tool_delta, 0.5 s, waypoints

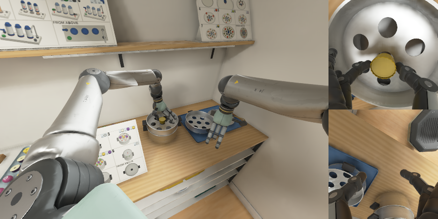R 283 447 409, 0 100 0, -56 0 -83, 65, tips 0 -42 145, 23 102 129, 0 40 147, -23 102 129. L -15 504 585, 16 98 -6, -92 17 35, 42, tips 0 31 145, 23 -88 140, 0 -29 146, -23 -88 140. Base. Head 36 35. Camera 636, 0 58 81, 100 0 0

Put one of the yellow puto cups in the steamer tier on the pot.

R500500500500500500501t500500500i500500501m500500500r500500501 L501502509500500500485t500495499i500500500m500505499r500500500 B500500500 E499500
